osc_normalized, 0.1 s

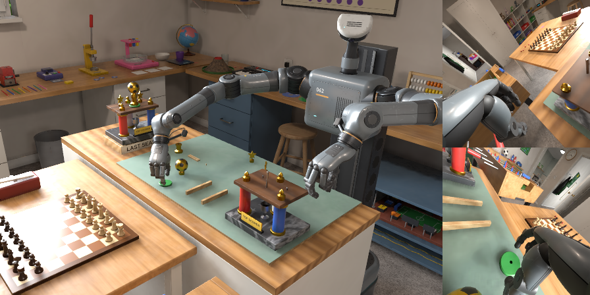R 708 -349 33, -5 7 -100, 80 60 0, 39, tips 17 9 116, 27 84 117, 6 44 75, -13 40 67. L 656 312 252, 0 1 -100, -97 26 0, 34, tips 17 -21 123, 26 -72 125, 6 -72 124, -13 -40 67. Base. Camera 1521 832 799, -63 -67 -40, -73 68 2

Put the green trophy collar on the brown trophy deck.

[0.003, 0.000, -0.030, 0.000, 0.000, 0.000, 0.19, 0.000, 0.000, 0.000, 0.000, 0.000, 0.000, 0.000, 0.000, 0.000, 0.000, 0.000, 0.000, 0.000, 0.000, 0.000, 0.000, 0.000, 0.000, 0.29, 0.000, 0.000, 0.000, 0.000, 0.000, 0.000, 0.000, 0.000, 0.000, 0.000, 0.000, 0.000, 0.000, 0.000, 0.000]
